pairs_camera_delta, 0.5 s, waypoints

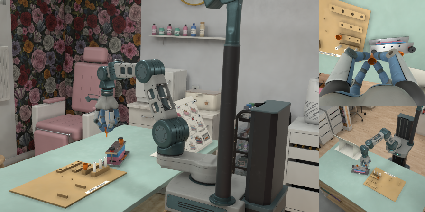R -248 105 1898, -3 98 20, 85 -8 51, 20, tips 0 -20 156, 20 0 157, 0 19 157, -18 0 157. Base. Camera 1522, 3 -98 -20

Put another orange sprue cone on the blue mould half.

position x=+44 y=+31 z=+86 rotation rx=+0.3 ry=-4.5 rz=-0.9 grip=-15 thumb thumb_x=+0 thumb_y=+8 thumb_z=-4 index index_x=-14 index_y=+0 index_z=-7 middle middle_x=+0 middle_y=-13 middle_z=-7 ring ring_x=+15 ring_y=+0 ring_z=-8 | base forward=+0 left=+0 turn_left=+0.0
